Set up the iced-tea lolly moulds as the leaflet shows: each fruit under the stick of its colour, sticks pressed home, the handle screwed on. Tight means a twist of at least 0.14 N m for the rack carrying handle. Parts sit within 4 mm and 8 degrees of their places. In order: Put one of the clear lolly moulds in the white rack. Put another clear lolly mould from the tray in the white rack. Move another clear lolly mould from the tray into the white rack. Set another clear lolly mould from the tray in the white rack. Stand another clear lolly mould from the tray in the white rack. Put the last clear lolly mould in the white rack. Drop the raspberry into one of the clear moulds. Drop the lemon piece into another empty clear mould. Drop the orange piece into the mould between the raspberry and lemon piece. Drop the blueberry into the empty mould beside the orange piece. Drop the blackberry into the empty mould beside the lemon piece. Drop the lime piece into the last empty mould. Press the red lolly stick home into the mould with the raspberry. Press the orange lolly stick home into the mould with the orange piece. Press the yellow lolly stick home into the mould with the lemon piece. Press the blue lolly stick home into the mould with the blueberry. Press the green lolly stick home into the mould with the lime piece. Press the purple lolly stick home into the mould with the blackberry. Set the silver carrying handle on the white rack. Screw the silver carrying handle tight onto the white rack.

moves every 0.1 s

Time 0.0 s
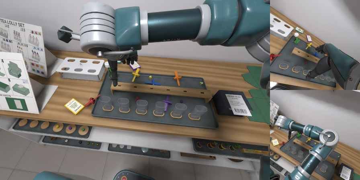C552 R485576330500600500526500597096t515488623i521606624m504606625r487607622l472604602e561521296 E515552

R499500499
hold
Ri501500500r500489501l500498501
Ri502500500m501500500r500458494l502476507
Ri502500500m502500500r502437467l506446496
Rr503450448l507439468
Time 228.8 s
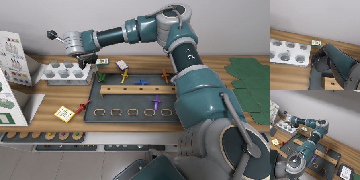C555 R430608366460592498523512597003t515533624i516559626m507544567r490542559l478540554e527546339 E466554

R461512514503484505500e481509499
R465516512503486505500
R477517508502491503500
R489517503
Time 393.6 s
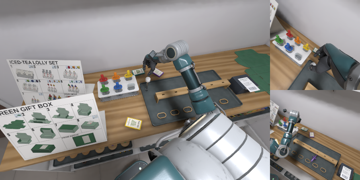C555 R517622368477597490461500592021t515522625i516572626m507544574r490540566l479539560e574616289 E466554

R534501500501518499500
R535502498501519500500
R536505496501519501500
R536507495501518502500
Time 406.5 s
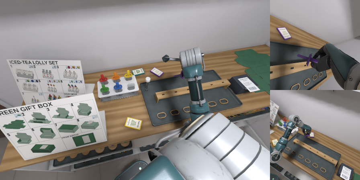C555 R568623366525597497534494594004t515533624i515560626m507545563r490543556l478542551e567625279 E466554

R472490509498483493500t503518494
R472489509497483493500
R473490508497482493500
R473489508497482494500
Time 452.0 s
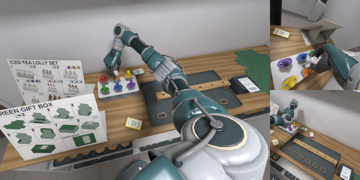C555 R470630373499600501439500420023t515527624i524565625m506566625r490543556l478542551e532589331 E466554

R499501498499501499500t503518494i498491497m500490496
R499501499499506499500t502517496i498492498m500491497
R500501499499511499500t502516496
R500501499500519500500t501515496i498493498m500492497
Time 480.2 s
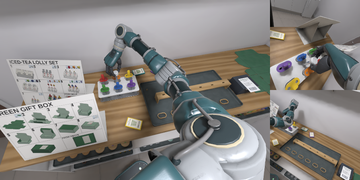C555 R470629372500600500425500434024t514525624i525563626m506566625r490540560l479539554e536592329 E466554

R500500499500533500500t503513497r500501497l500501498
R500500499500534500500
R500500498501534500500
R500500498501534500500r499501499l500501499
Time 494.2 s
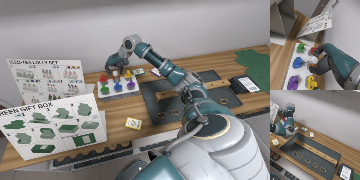C555 R469630372500600500400500505046t515516624i524577625m506577626r490540566l479539559e553599322 E466554

R499499499500456500500
R499499498500456500500
R500499498500456500500
R500499498500457500500
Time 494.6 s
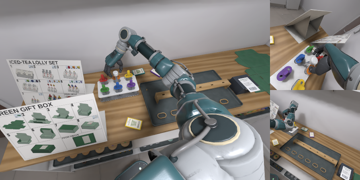C555 R469630372500600500417500445046t515516624i524577625m506577626r490540566l479539559e540593328 E466554

R500499498500464500500
R499499498500473500500
R500499498501484500500
hold
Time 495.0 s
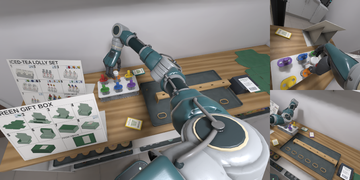C555 R469630372499600500446499416046t515516624i524577625m506577626r490540566l479539559e529587332 E466554

hold
hold
Rt500502500i500498500m500498500
Rt500505500i500495500m500494500
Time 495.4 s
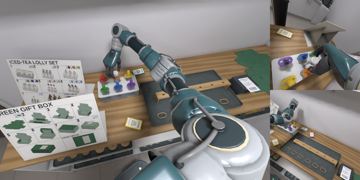C555 R469630372499600500446500416045t515516624i524577625m506577626r490540566l479539559e529587332 E466554

hold
Rt500505500i500495500m500494500
Rt500504500i500495500m500494500
Rt500504500i500495500m500494500
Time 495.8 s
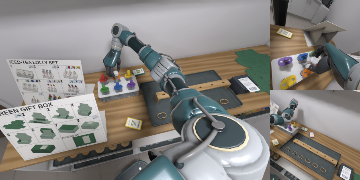C555 R469630372499600500446500416031t515523624i524569625m506568626r490540566l479539559e529587332 E466554

Rt500504500i500495500m500494500
Rt500504500i500495500m500494500
Rt499500500i500495500m500499499
R500499498500505500500t500502500i500499500m500498499
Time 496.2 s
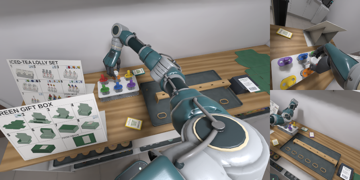C555 R469630372499600500446500416026t515524625i524565626m506565626r490540566l479539559e529587332 E466554

R501499498500512500500t500508498i500498499m500496498r500500499l500500499
R501500498500521500500t501512497i499497498m500494498r500500497l500500497
R501500498500529500500i499496499l501500497
R500499498500533500500i499495499m500493498r500500497
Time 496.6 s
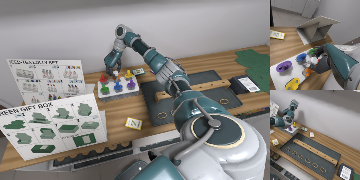C555 R470630372500600500421500438025t514526624i524565625m506565626r490540563l479539557e539593328 E466554

R500499498500533500500t502511498i499494499r500500497l501501498
R500499498500533500500t502513497i499494498m500492497l500500498
R500499499500534500500r500500497l500500498
R500499499500534500500t503513497l500500498
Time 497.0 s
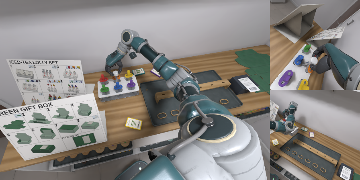C555 R469630372500600500403500476024t514526624i524565625m506565626r490540560l479540555e548597325 E466554

R500499499501534500500r500501497l500501498
R500499498501534500500
R501500498500534500500
R500500498500533500500r500501498l500501498
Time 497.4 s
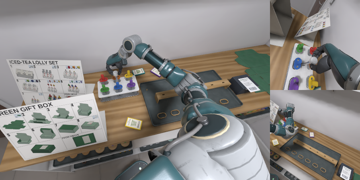C555 R469630373500600500403500524024t515526624i524565625m506565626r490541558l479540553e556600320 E466554

R500500498500533500500
R500500498501534500500
R500499498501534499500r499502499
R500499497500534499500
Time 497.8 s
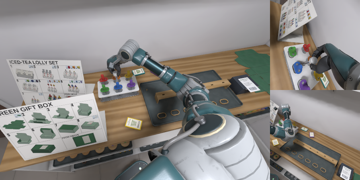C555 R469630373500600500429500570024t516526624i524566625m506565626r490542556l478541551e556604317 E466554

R500500497500534500500
R500500497500534500500
R500499497500534499500
R499500497500534499500
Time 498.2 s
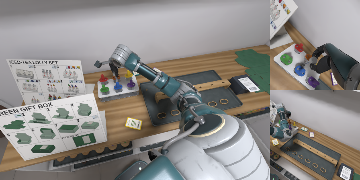C555 R469630373499600500465500594024t516526624i524566625m506566626r490543556l478541551e550608315 E466554

R499500497500533499500
R500500497500533499500
R500500498500534499500e468504502
R499500498500534499500
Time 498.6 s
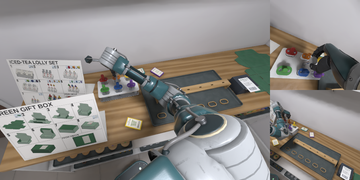C555 R469630373499600501512500599024t516526624i524566625m506565626r490543556l478541551e538612315 E466554

R499500498499533499500
R499499498499528499500
R499500498500522499500
R500500498500513499500t500512497i499493498
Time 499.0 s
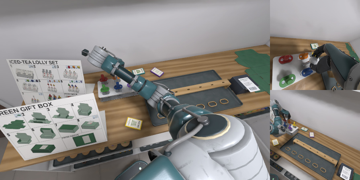C555 R469630373500600500552500585024t516526624i524566625m506565626r490543556l478541551e525612315 E466554

hold
Rt500510498
Rt500508498i499495499m500494498
Rt500507498i499496499m500495498
Rt500503500i500498500m500498500
R499499498t500501500i500501500m500501500
Rt500499500i500501500m500501500
Rt500499500i500502500m500502500
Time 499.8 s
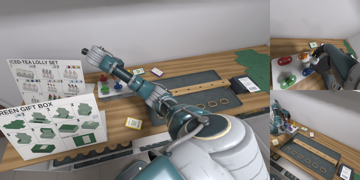C555 R469630373500600500554500584028t516525624i524567625m506567626r490543556l478541551e524612315 E466554

Rt500498500i500502500m500502500
Rt500496500i500504500m500505500
Rt500492500i500509500m500510499r500499502l501498503
Rt499493500r500498506l500498505
Rm500505500r500498505l500499504
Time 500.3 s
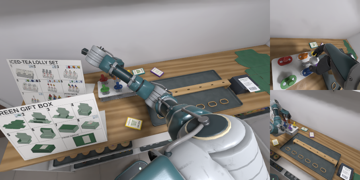C555 R469630373500600500554500584043t516518624i524576625m506576625r490542558l479540553e524612315 E466554

Rm500501500r500497504l500499505
Rr500498503
Rr500499503l501500503
R500500498500493500500l501500502
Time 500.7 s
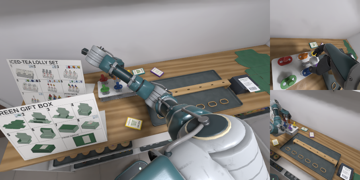C555 R469630373500600500554500584046t515516624i524577625m506577625r490539563l478539558e524612315 E466554

R500500499500484500500r500501502
R501500499500472500500
R501499498500463500500e539496502
R501498498500458500500r500500501e544492503
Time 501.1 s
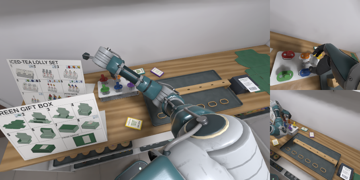C555 R470630373501600500520500598046t515516624i524577625m506577625r490540565l479539560e535612315 E466554

R500499498500457501500e543490502
R499499498500456501500
R499498498500456501500
R500498498500456501500
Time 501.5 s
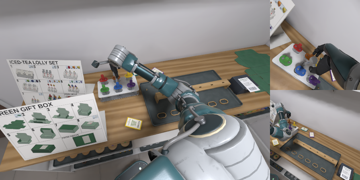C555 R469630373501600500459500591046t515516624i524577625m506577625r490540566l479539560e550607316 E466554

R500499498500456501500
R500499499500457501500
R499498499500457501500
R499499499500456501500
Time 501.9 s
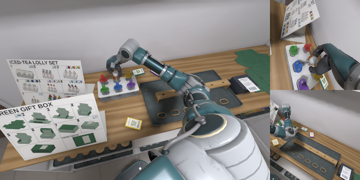C555 R469630372501600500413501550046t515516624i524577625m506577625r490540566l479539560e557601319 E466554

R499499499500456501500
R500499499500457501500
R500499499499457501500
R500499498500456500500
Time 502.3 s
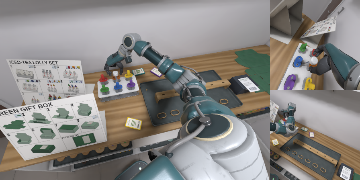C555 R469630373500600500401500489046t515516624i524577625m506577625r490540566l479539560e551596324 E466554

R500499498500456500500
R499499498500456500500
R499499499500457500500
R500499498500463500500
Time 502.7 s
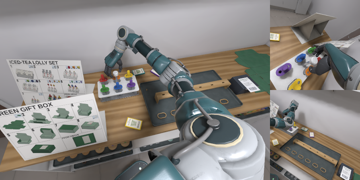C555 R469630372499600500426499433046t515516624i524577625m506577625r490540566l479539560e536590330 E466554

R501499498500472500500
R501499498501484499500
hold
hold
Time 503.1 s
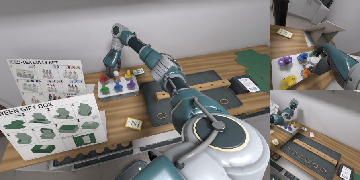C555 R470630372500600500447500415046t515516624i524577625m506577625r490540566l479539560e529587332 E466554

hold
R499499498500500500500t500502500i499498500m500498500
Rt500505500i499495500m500495500
Rt500505500i500495500
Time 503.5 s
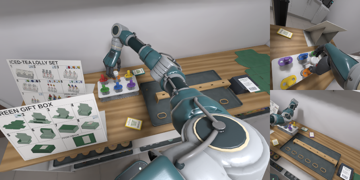C555 R469630372500600500447500415042t515518625i524575625m506575625r490540566l479539560e529587332 E466554

Rt500505500i500495500m500495500
Rt500504500i500495500m500495500
Rt500504500i500495500m500495500
Rt500504500i500495500m500495500
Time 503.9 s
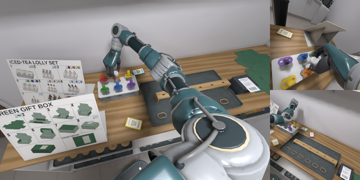C555 R469630372500600500447500415030t515523625i524569625m506569625r490540566l479539560e529587332 E466554

Rt500505500i500495500m500495500
Rt500501500i500495500m500495500
Rt500503499i500499499m500499499
Rt500508498i499497499m500498499r500501499l500501499
Rt501514497i499495499m500496498r500500497l500500497
Rt501514497i499494499m500494498l501500497
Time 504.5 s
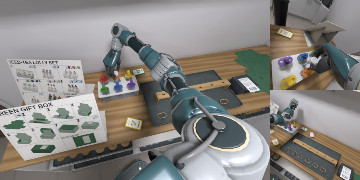C555 R469630372500600500446500416025t515526624i524566626m506566625r490540565l479539558e529587332 E466554

R500499497500505500500i499493498m500493498r500500497l501500497
R500500497500512500500t501513497r500500497l501501497
R500500498500520500500
R500500498500527500500r500500497l500500498
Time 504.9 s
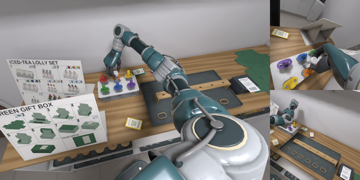C555 R469630372500600500434500425024t514526624i524565625m506566625r490540561l479540555e533589331 E466554

R500500498500530500500l500500498
R500500498500531500500r500501497l500500498
R500500499501531500500
R500500499501531500500
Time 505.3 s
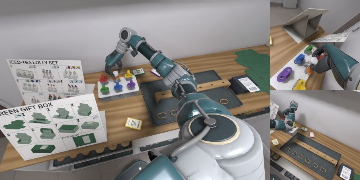C555 R469630372500600500408500460024t514526624i524565625m506566625r490540558l479540552e544594327 E466554

R500500499500531500500t503514496r500501499l500501499
R500500499500531500500
R500501499500531500500
R500501498500531500500t502513497i499493498r499501499l500501499
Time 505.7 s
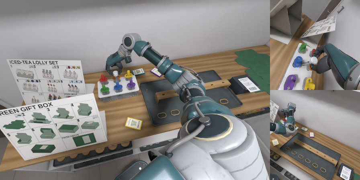C555 R469630373500600500400500504024t515526624i524565625m506566625r490541557l479541552e553598323 E466554

R500501498500531500500
R500501498500531500500
R500500498501526500500
R500501498501520500500
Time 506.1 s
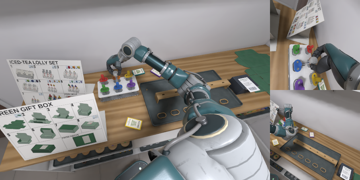C555 R469630373500600500410499545024t515526624i524565625m506566625r490542556l478542551e558600319 E466554

R500501498500512500500
hold
hold
R500500498500505499500
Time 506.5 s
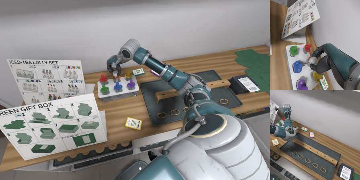C555 R469630373499600500416499554024t515526624i524565625m506566625r490542556l478542551e558601319 E466554

R500500498500511499500
R500501498500519500500
R500501498500524500500
R500501497500526500500
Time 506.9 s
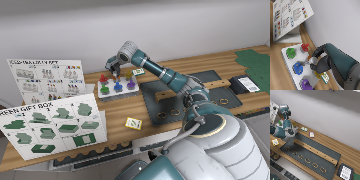C555 R469630373499600500431499573024t515526624i524565625m506566625r490542556l478542551e557603317 E466554

R499501498500527499500
R499501498500527499500e485508500
R500501498500526499500
R500501498500522500500
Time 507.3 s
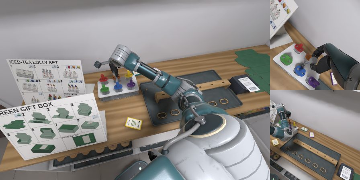C555 R469630373500600501464499593024t515526624i524565625m506566625r490542556l478542551e551606317 E466554

R500501498499516500500
R500501498499509499500
hold
hold
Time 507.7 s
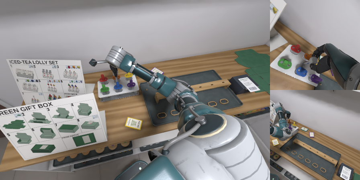C555 R469630373500600500479500598024t515526624i524565625m506566625r490542556l478542551e547608317 E466554

R500500498500505499500t502513497m500492497r500501499
R500500497500511500500
R500500497500519500500
R500501498500524500500
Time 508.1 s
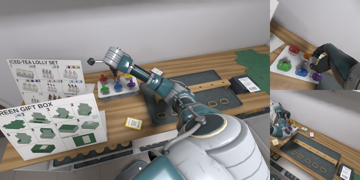C555 R469630373499600500494499600024t516527624i524566625m507566625r490543556l478542551e544609316 E466554

R499501498500526499500
R499501497500527499500
R499501497499527499500
R499501497499526500500
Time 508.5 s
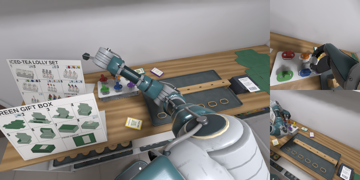C555 R469630373500600500532500595024t516526624i524566625m507566625r490543556l478542551e533611316 E466554

R499501497500522500500
R500501497500516499500
R500501497499509499500
hold
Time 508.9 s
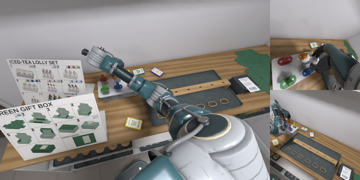C555 R470630373500600500554500584024t516527624i524566625m507566625r490543556l478542551e526612315 E466554

hold
Rt500509498i499494499m499494498
Rt500503499i500498499m500498499
Rt500499500i500501500m500501500
Rt500499500i500501500
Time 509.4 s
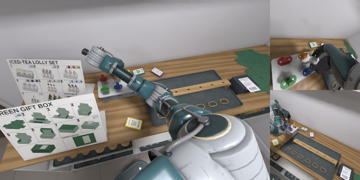C555 R470630373500600500554500584027t517525624i525567625m506567625r490543556l478542551e525612315 E466554

Rt500498500i500502500m500502500
Rt500497500i500502500m500502500
Rt500494500i499505500m500507500r500499501l500499501
Rt499492500i499510500m500509500r500499502
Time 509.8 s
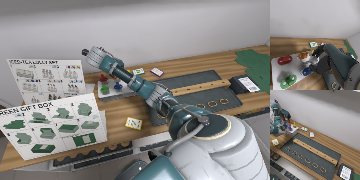C555 R470630372500600500554500584036t516521624i524572626m506572625r490542556l478541551e525612315 E466554

Ri499508500r500500505l500499504
Ri500504500r500499504
Rr500499507l501499506
Ri500499500
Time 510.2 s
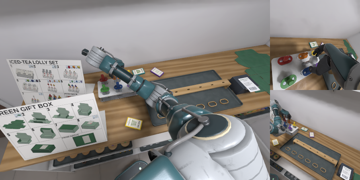C555 R470630372500600500554500584046t516516624i524578626m506577625r490541563l478540557e525612315 E466554

R500499499501498500500r500499504l501499504e504497503
R500499499501491500500r500500502
R500498499500482500500
R500498498500471500500
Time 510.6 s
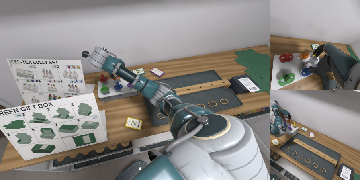C555 R470630373500600500538500593046t516516624i524577626m506577625r490540566l479539559e530611316 E466554

R501498498500462500500
R501498498500457500500
R500499499500456501500e543488503
R499499499500456501500
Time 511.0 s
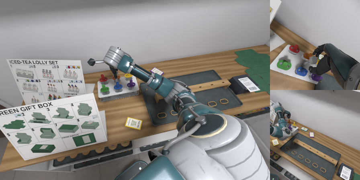C555 R469630373501600500478500598046t515516624i524577626m506577625r490540566l479539559e545609317 E466554

R499499498500456501500
R499498498500456501500
R500498498500457501500
R500499499500457501500
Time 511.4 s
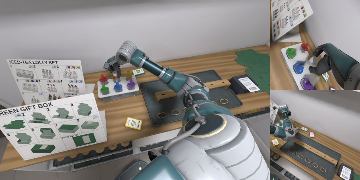C555 R469630372501600500425500566046t515516624i524577626m506577625r490540566l479539559e557602318 E466554

R500499499500456501500
R499499499500456501500
R499499499500457501500
R499499499500457500500
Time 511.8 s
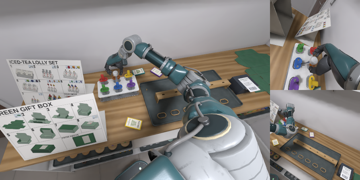C555 R469630372500600500400500510046t516516624i524577626m506577625r490540566l479539559e557597322 E466554

R500499499500456500500
R499499498500456500500
R499500498500456500500
R500499498500456500500
